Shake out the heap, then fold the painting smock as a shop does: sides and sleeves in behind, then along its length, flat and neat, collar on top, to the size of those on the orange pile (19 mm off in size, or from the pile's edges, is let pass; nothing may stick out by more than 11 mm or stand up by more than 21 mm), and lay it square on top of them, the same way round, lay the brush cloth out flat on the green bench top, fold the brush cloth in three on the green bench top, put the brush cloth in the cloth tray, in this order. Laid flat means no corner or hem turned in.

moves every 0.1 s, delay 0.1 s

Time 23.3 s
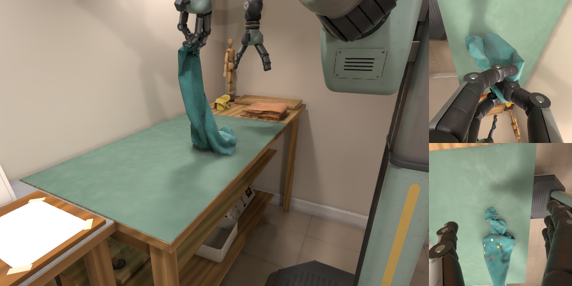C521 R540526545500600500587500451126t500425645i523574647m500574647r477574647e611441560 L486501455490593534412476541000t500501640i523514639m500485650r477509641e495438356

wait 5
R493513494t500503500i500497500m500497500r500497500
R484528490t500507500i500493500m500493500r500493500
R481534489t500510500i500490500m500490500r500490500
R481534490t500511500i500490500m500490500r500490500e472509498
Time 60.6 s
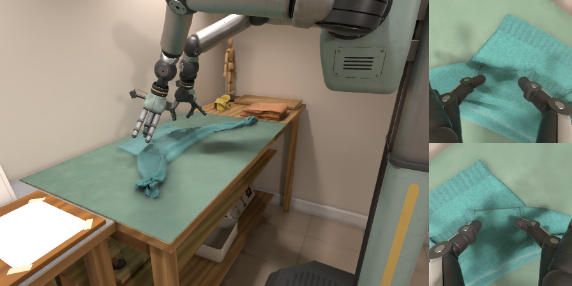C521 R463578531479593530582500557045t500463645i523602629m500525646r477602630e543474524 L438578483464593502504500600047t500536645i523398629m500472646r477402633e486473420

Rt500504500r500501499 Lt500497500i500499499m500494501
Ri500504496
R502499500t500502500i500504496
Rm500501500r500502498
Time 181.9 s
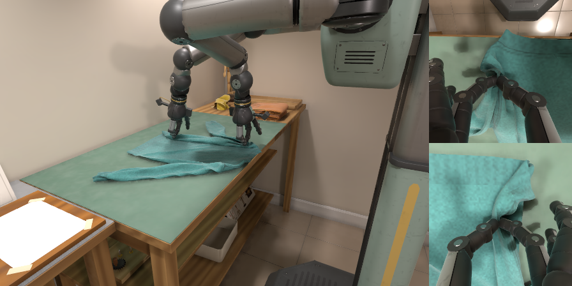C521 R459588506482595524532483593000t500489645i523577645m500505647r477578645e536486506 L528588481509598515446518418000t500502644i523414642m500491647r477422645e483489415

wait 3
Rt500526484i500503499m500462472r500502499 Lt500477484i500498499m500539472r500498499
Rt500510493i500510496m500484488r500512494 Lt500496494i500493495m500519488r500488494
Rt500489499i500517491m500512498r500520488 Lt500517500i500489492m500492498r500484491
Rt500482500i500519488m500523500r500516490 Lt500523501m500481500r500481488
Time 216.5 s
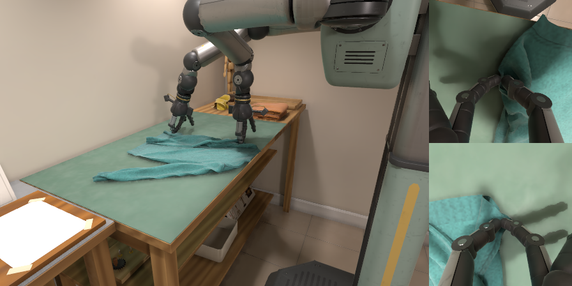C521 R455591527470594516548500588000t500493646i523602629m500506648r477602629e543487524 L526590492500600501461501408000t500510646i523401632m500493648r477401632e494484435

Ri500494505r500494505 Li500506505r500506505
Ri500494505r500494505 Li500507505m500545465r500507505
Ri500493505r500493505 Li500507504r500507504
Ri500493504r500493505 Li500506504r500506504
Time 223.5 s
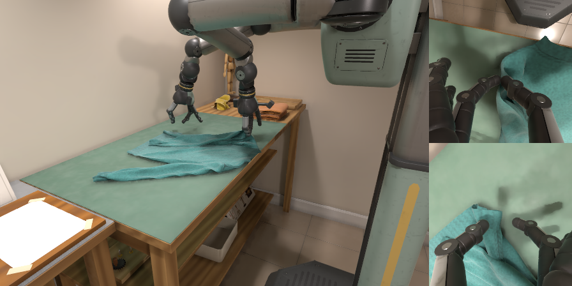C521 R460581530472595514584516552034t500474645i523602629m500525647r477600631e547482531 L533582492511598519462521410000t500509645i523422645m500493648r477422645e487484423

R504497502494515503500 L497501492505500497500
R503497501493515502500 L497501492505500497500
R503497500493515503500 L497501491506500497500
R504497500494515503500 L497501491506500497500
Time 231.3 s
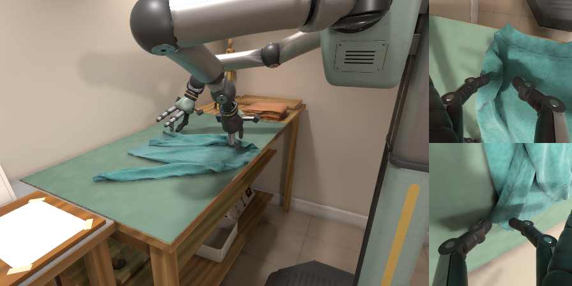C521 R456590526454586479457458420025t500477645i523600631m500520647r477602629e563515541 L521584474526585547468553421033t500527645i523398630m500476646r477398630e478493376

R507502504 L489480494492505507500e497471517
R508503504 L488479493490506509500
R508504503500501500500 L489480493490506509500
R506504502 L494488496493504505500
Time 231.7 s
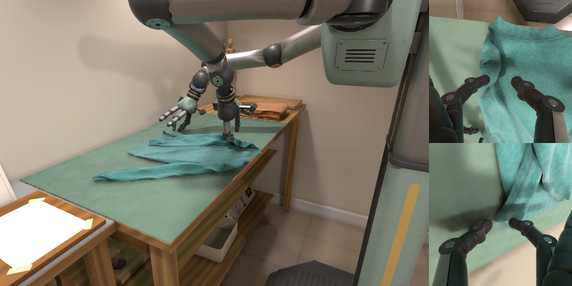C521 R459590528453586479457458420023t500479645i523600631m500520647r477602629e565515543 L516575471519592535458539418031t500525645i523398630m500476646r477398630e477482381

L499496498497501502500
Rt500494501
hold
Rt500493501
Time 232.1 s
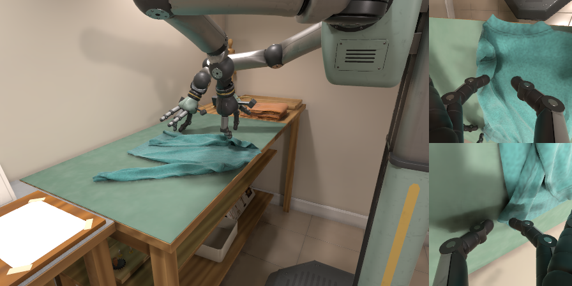C521 R459590529453586480456458421022t500481644i523600631m500520647r477602629e566516543 L515573470517594530455535418031t500525645i523398630m500476646r477398630e477477385

Rt500492502
L501500501
Rt500491502
hold
Rt500491503 L501499500
Rt500491503
Rt500490503
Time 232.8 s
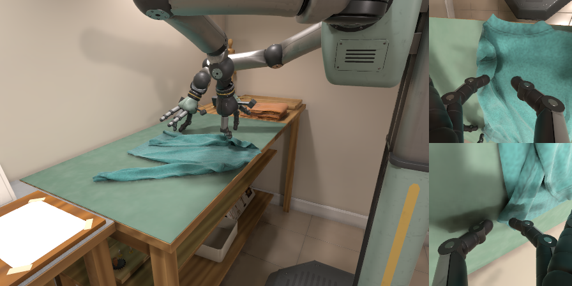C521 R459590528453586480456457421023t500479644i523600631m500520647r477602629e566516543 L515573470517594530455535418031t500525645i523398630m500476646r477398630e477478385

R502502499
R499502497
R497501495
R496501493t500491502
R495502492t500493502
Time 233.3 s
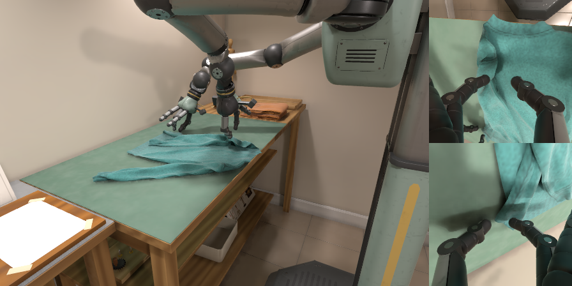C521 R459590528453586480456458421026t500476645i523600631m500520647r477602629e565515542 L516573470517594530455535418031t500525645i523398630m500476646r477398630e477478385

R496503492
R497503492t500497501
R498504493t500498501
R499504493t500499501
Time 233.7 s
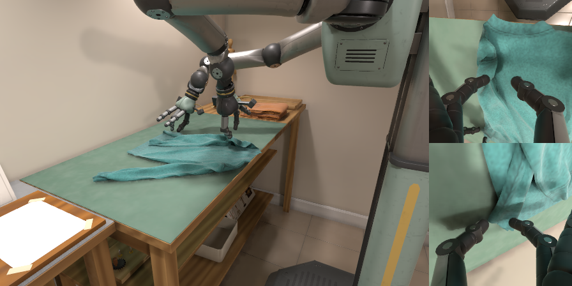C521 R456589525454586480456458421029t500473646i523600631m500520647r477602629e563515541 L515573470517594530455535418031t500525645i523398630m500476646r477398630e477478385

Rt500500501
Rt500501501
Rt500501500
hold
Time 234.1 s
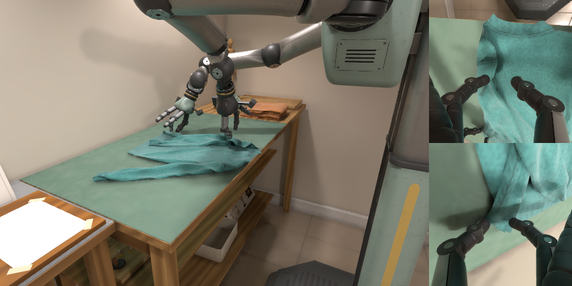C521 R456590524454586480456458421027t500475646i523600631m500520647r477602629e563515540 L515573470517594530455535418031t500525645i523398630m500476646r477398630e477478385

Rt500505500i500502498m500496500
Rt500506500m500495500
R501502498t500506500m500495500
Rt500506500m500495500
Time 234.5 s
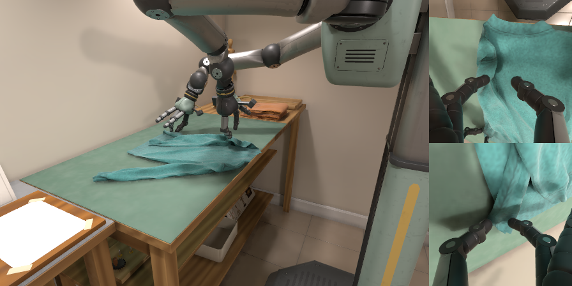C521 R456590524454586480456458421020t500480645i523600632m500518647r477602629e563515540 L515573470517594530455535418031t500525645i523398630m500476646r477398630e477478385

Rt500506500m500495500
Rt500505500m500495500
Rt500506500m500495500
Rt500506500m500494500
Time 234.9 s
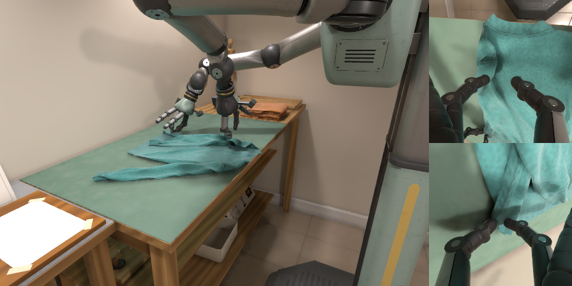C521 R456591524454586480456458421008t500486645i523600632m500512647r477602629e563516540 L515573470517594530455535418031t500525645i523398630m500476646r477398630e477477385

Rt500506500m500494500
Rt500506500m500494500
Rt500506499m500494499
Rt500507499m500493499
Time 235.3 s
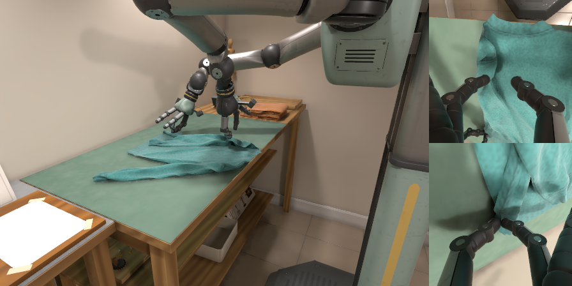C521 R456591524454586480456458421000t500492646i523600632m500507648r477602629e563516540 L515573470517594530455535418031t500525645i523398630m500476646r477398630e477477385

Rt500507497m500489495r500499501
Rt500518490i500499500m500472483r500496503
Rt500527482i500497503m500459469r500494505
Rt500529480i500494504m500457465r500494505
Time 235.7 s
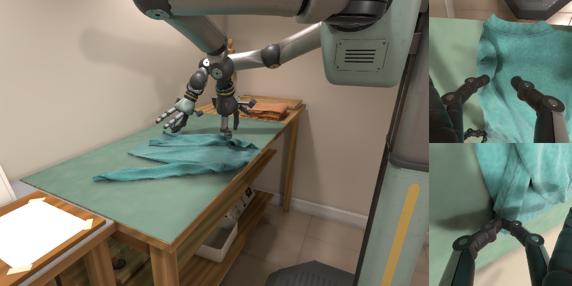C521 R456591524454586480456458421000t500495645i523598633m500505647r477600631e563516540 L515573470517594530455535418031t500525645i523398630m500476646r477398630e477477385

Rt500528481i500495504m500457466r500494505
Rt500527482i500494504r500494505
Ri500493504r500493504
Ri500495503r500493504
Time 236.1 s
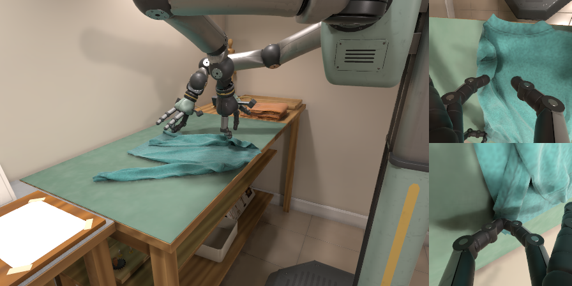C521 R456591524454586480456458421000t500497644i523593637m500505647r477594636e563516540 L515573470517594530455535418031t500525645i523398630m500476646r477398630e477477385

Ri500494503r500493504
Ri500493504r500493504
Rr500494503
Ri500494503r500494503
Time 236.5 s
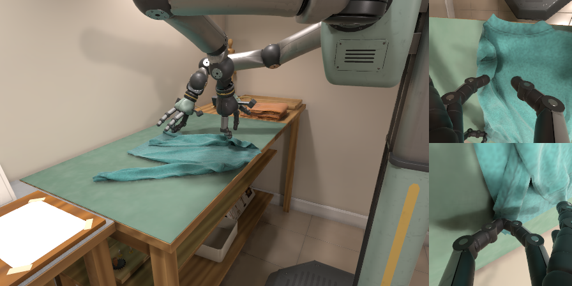C521 R456591524454586480456458421000t500497644i523583643m500505647r477585641e563516540 L515573470517594530455535418031t500525645i523398630m500476646r477398630e477477385

Rr500495503
hold
R500496499502500500500i500498501r500497502
R497491499506500498500
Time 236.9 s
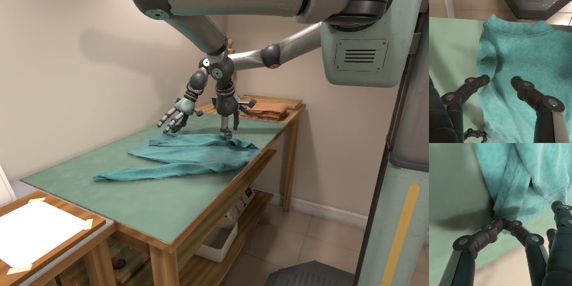C521 R456591524454586480456458421000t500497644i523579645m500505647r477579644e563516540 L515573470517594530455535418031t500525645i523398630m500476646r477398630e477477385

R495487498509500497500
R495486498510501496500r500499500
R495487498510501496500
R495487499509500497500
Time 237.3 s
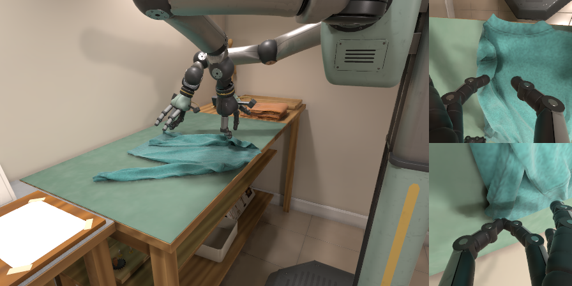C521 R453586524458590492454471416000t500497644i523578645m500505647r477577645e558511537 L515573470517594530455535418031t500525645i523398630m500476646r477398630e477477385

R497490498507500498500
R500494499t500503499i500507496m500490495r500508496
Ri500512494r500512494
Ri500513493r500513493
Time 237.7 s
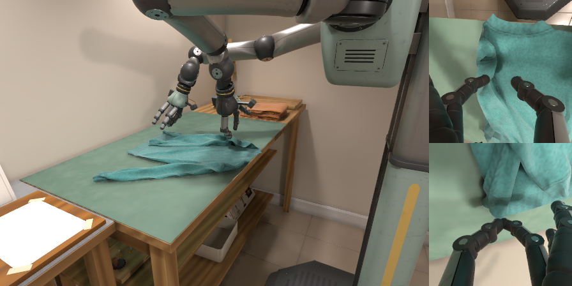C521 R452583523460592499453479414000t500496644i523581644m500506648r477581644e554508534 L515573470517594530455535418031t500525645i523398630m500476646r477398630e477477385

R501499500t500506497i500509494m500487494r500509495
Ri500505496m500487493r500506496
Rr500503498
Rt500508496m500484492
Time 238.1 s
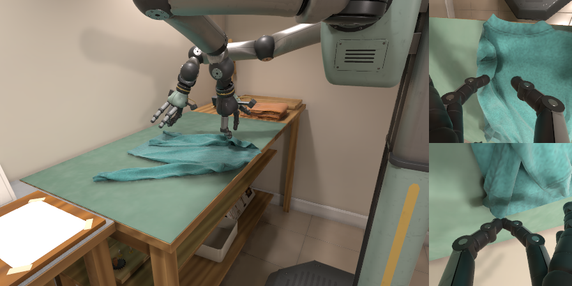C521 R452583524460592499453479414000t500495645i523591638m500506648r477592638e554508534 L515573470517594530455535418031t500525645i523398630m500476646r477398630e477477385

Rt500513493i500500501m500478487r500499500
Rt500514493i500498502m500476487r500498501
Rt500514492i500497502m500475485r500497502
Rt500515492i500499500m500473484r500497502
Ri500499500m500474484r500497502
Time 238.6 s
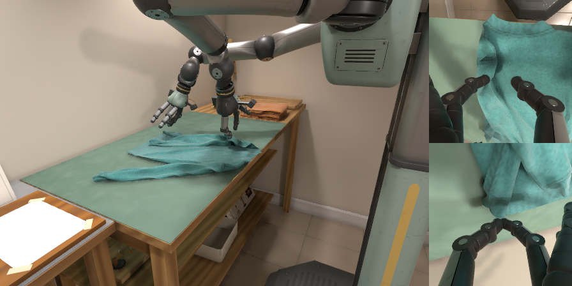C521 R452583523460592499453479414000t500496644i523591639m500505647r477591638e554508534 L515573470517594530455535418031t500525645i523398630m500476646r477398630e477477385

Rt500516491i500497502m500471482r500497502
Rm500472483
Ri500496502r500498501
Rm500471482
Rt500516491r500499501
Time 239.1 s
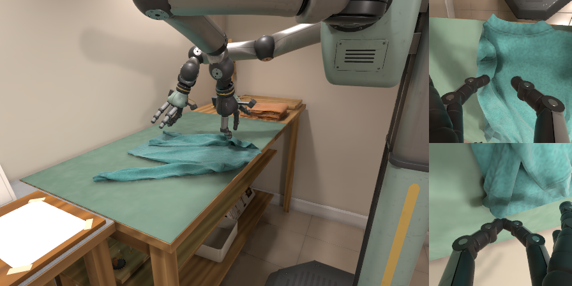C521 R452583523460592499453479414000t500496644i523586641m500505647r477586640e554508534 L515573470517594530455535418031t500525645i523398630m500476646r477398630e477477385

hold
hold
Ri500500501
Rr500499500
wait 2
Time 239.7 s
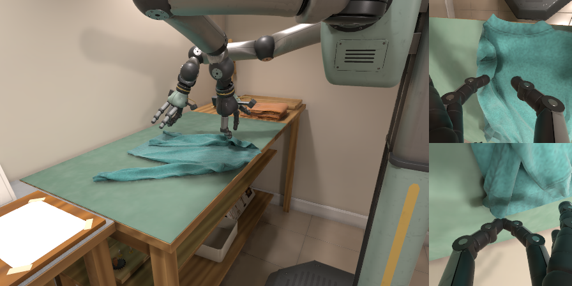C521 R452583523460592499453479414000t500496644i523587641m500505647r477585641e554508534 L515573470517594530455535418031t500525645i523398630m500476646r477398630e477477385

Ri500501499
hold
Ri500501499
Ri500499500
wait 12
R503499500502493499500t500515491m500472482
R504499500503485499500t500505496i500505497m500484490r500505497
R504499499503483500500t500487500i500511493m500506497r500513492
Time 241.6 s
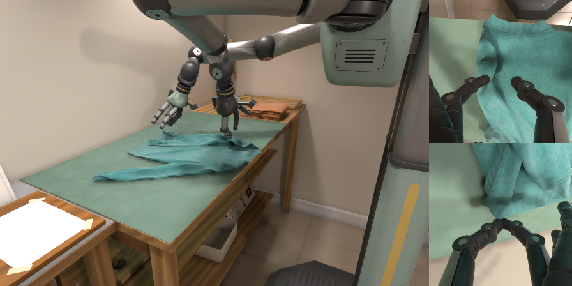C521 R452583524461592499457480412000t500496644i523586641m500505647r477586641e554507534 L515573470517594530455535418031t500525645i523398630m500476646r477398630e477477385

R504499499503483500500t500477501i500513491m500520499r500515490
R504499499503483499500t500478502i500511492m500521501r500512491
R504499499504483499500t500483501i500508494m500517502
R503499499504483500500i500505496
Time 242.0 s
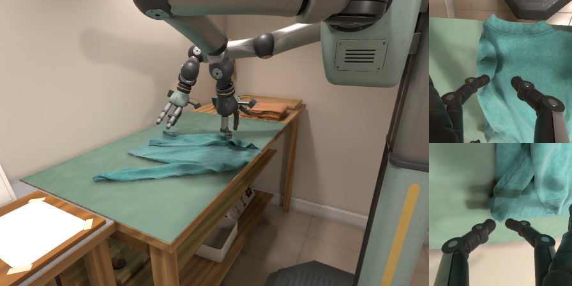C521 R453583523463592493481485403021t500480645i523598633m500519646r477600632e553505534 L515573470517594530455535418031t500525645i523398630m500476646r477398630e477477385

R504499499503483500500t500496500
R504498499503483500500
R504498499503483499500i500502499
R504499499503483499500
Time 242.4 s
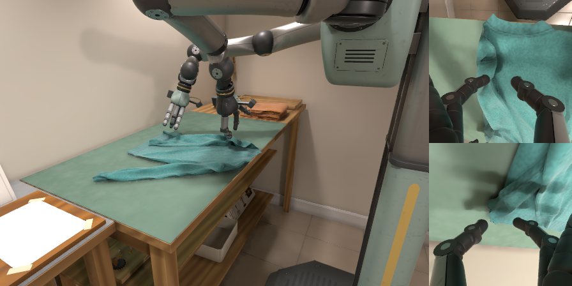C521 R454583523465593488507490401037t500472645i523601631m500526647r477601630e552502534 L515573470517594530455535418031t500525645i523398630m500476646r477398630e477477385

R504499498503483500500i500502498
R504499499503483500500i500501499
R504499499503483499500
R504498499504483499500
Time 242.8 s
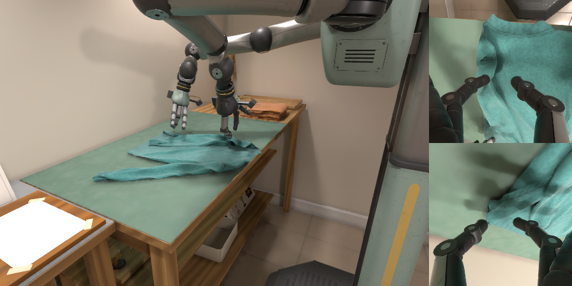C521 R455583523470594484533495406037t500472645i523603629m500527647r477601630e549499531 L515573470517594530455535418031t500525645i523398630m500476646r477398630e477477385

R505498499504484500500
R505500498503483500500e490493486
R505499499503484500500
R503498500502491500500
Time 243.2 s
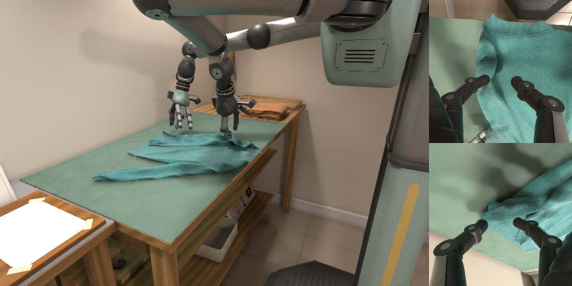C521 R457583523475595482557499418037t500472645i523603629m500527647r477601630e546496527 L515573470517594530455535418031t500525645i523398630m500476646r477398630e477478385

hold
hold
R504499498500500500500
hold
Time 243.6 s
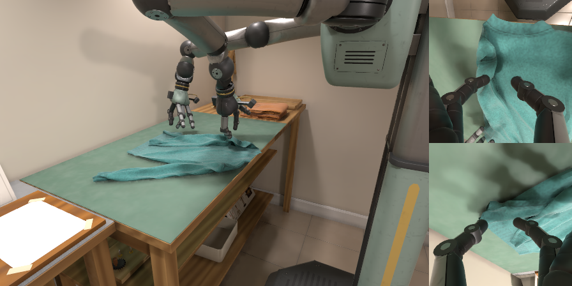C521 R457583523477595481563500422037t500472645i523603629m500527647r477601630e544495524 L515573470517594530455535418031t500525645i523398630m500476646r477398630e477478385

hold
hold
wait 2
R504499500
hold
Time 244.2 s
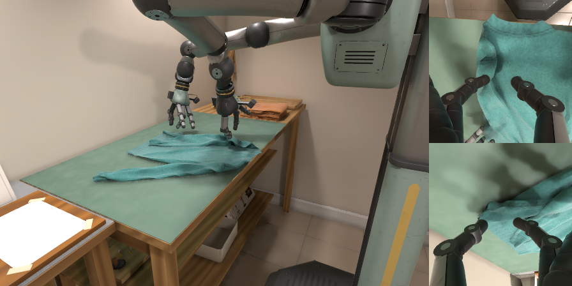C521 R457583523477595481563500422037t500472645i523603629m500527647r477601630e544495525 L515573470517594530455535418031t500525645i523398630m500476646r477398630e477478385

hold
R503498499
hold
R503503498
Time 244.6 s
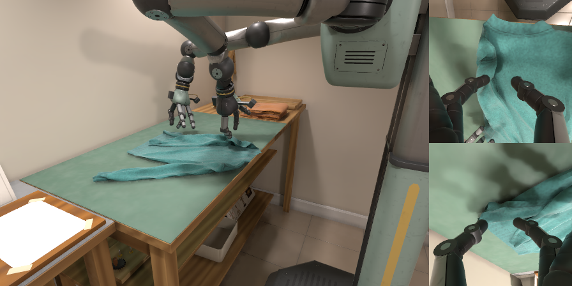C521 R457583523477595481563500422037t500472645i523603629m500527647r477601630e545495526 L515573470517594530455535418031t500525645i523398630m500476646r477398630e477478385

R504510496
R504515494
R504517494
R504514495
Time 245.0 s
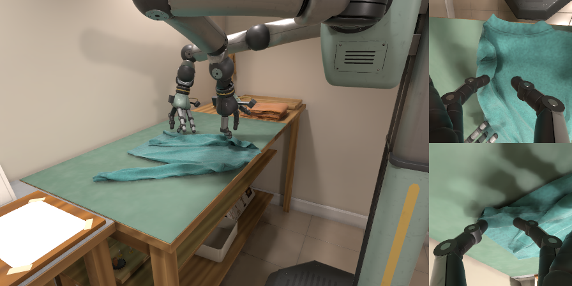C521 R458588521477595481563500422037t500472645i523603629m500527647r477601630e545497525 L515573470517594530455535418031t500525645i523398630m500476646r477398630e477478385

hold
hold
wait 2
Rt500501500m500499500
Rt500505500m500495500
